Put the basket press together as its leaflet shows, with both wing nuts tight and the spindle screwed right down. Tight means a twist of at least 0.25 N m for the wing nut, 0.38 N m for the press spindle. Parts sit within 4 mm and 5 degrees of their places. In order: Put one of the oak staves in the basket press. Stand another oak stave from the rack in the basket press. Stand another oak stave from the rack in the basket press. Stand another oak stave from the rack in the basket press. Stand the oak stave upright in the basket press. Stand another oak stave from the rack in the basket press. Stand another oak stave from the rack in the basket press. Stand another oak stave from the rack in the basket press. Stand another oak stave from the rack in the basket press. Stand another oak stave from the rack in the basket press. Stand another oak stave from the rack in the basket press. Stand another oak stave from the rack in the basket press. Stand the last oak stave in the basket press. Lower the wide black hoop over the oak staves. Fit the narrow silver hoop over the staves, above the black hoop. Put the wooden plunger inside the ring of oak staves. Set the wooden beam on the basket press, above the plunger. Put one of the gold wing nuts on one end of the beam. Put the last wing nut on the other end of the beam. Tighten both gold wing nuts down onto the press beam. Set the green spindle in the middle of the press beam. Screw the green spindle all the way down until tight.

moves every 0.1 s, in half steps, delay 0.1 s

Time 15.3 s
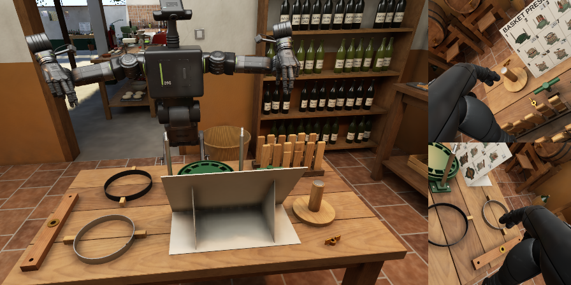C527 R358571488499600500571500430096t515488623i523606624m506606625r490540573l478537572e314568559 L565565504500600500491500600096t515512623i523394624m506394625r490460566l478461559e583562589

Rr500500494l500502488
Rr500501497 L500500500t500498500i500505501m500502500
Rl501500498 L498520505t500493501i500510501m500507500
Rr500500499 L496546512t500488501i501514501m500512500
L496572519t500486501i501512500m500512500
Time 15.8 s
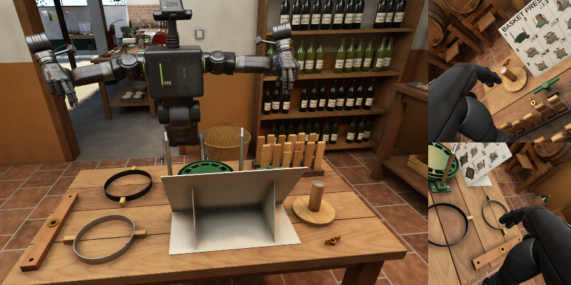C527 R358571487499600500571500430096t515488623i523606624m506606625r490540566l479539560e314568559 L564570505500600500491500600087t515505624i523405626m506401625r490460566l478461559e583560594

L495586521t500488500i500511500m500512500
L493594522t500489500i500511500m500512500
L493594522t500487500i500512500m500512500
L493594520t500487500i500511500m500512500
L491596521t500489500i500512500m500512500
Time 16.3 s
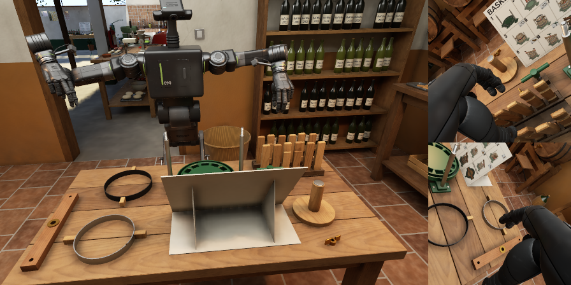C527 R358571488499600500571500430096t515488623i523606624m506606625r490540566l479539560e314568559 L563594510501600500491500600048t515485625i524424626m506420625r490460566l478461559e582547610

L491596521t500491500i500506500m500512500
L493596520t500491500i500506500m500505500
L493584516500502500500t500497500i500504500m500505500
L496566512t500496500m500503500
L498538507t500495499i500504499m500504499
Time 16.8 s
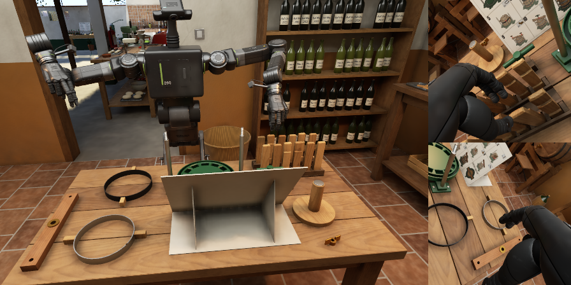C527 R358571488499600500571500430096t515488623i523606624m506606625r490540566l479539560e314568559 L561616515500600500491500600027t515475625i524434626m506432625r490460566l478461559e582545611

L499514503t500499500i500501500m500501500
Lt500499500
Lt500501500i500499500
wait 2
L501500497
L503500497
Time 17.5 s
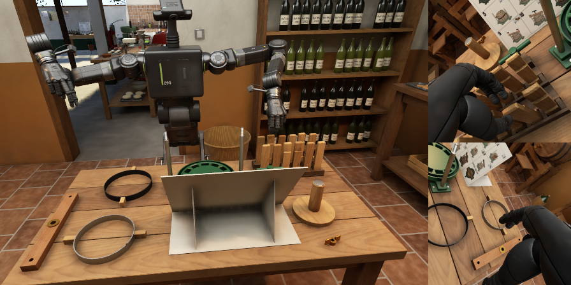C527 R358571488499600500571500430096t515488623i523606624m506606625r490540566l479539560e314568559 L561618515500600500491500600024t515473624i524434625m506433625r490460566l478461559e582546611

L503500497
hold
hold
L500502500
L500522500
L498542501t500498500i500502500m500503500
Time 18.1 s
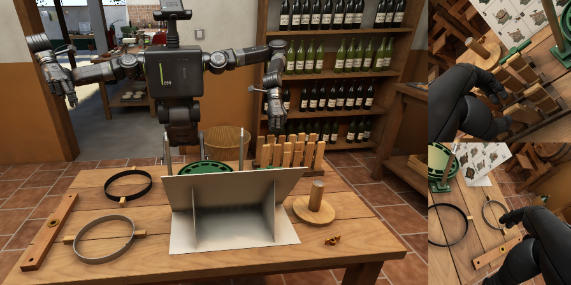C527 R358571488499600500571500430096t515488623i523606624m506606625r490540566l479539560e314568559 L561619515500600500491500600024t515473624i524434625m506433625r490460566l478461559e582546610

L497550499t500496500i500504500m500505500
L499546498t500496500i500504500m501505500
L501528497t500496500i500505500m501505500
L500512500t500497500i500505500m500505500
Lt500497500i500505500m500506500
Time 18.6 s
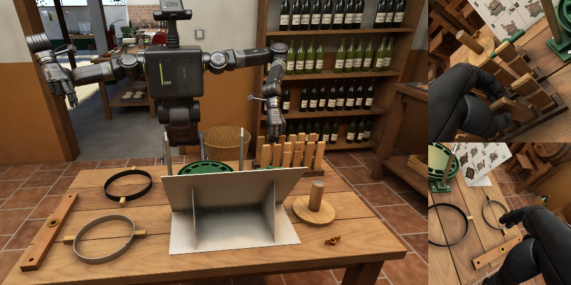C527 R358571488499600500571500430096t515488623i523606624m506606625r490540566l479539560e314568559 L561629515500600500491500600013t515468624i524440625m507440626r490460566l478461559e583550607

Lt500496500i500505500m500506500
Lt500501500i500505500m500501500
Lt500494498i499502499m499503498
Lt501484494i498505497m499507496r500500497l501499498
L501496497t503475490i498509495m499511494
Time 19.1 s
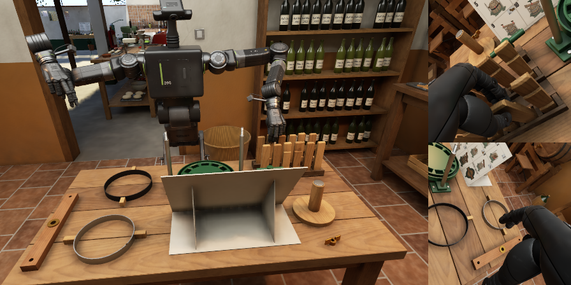C527 R358571488499600500571500430096t515488623i523606624m506606625r490540566l479539560e314568559 L561629515500600500491500600009t515467624i524444626m506444625r490460566l478461559e583550607

L499480498t503475490i498511495r500500497l501499497
L499464498m499511494r500500497
L500456500r500500497l500500498
L500460500r500500497l500500498
L499474498r500500497l500500498
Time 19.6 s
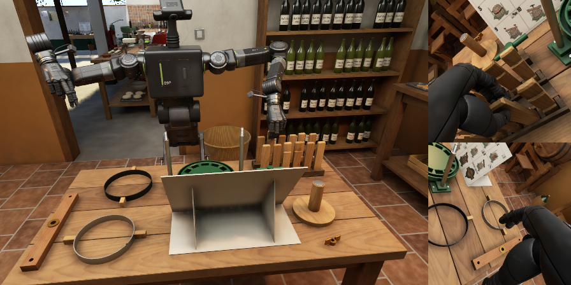C527 R358571488499600500571500430096t515488623i523606624m506606625r490540566l479539560e314568559 L561623515500600500491500600006t515465624i524444625m505444625r490460561l479460555e582547609

hold
Lr500499497l500499498
hold
L502492499
L502464499t502477491r499499499l500499499
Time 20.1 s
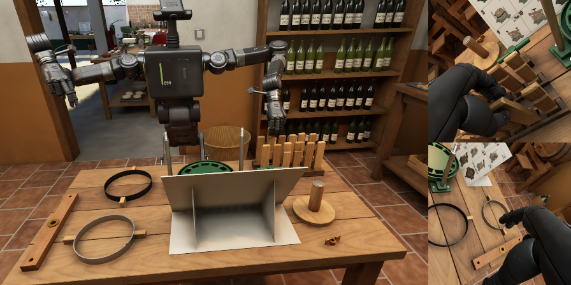C527 R358571488499600500571500430096t515488623i523606624m506606625r490540566l479539560e314568559 L561621515500600500491500600006t515465624i524444625m505444625r490459557l479459552e582547610

L502430499
L500402500
L497388499i497512496r500498499l500500499
L492382497e498498511
L483388494500502500500e504514499
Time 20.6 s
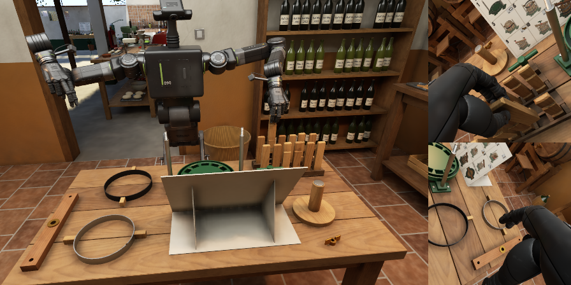C527 R358571488499600500571500430096t515488623i523606624m506606625r490540566l479539560e314568559 L561596514501600500491500600006t515465624i523444625m505444625r490457556l478458551e581542614

L457410482500510500500
L432436468500518500500
L409470454500522500500
L399494445500522500500e499622359
L398512441500522500500e481604362
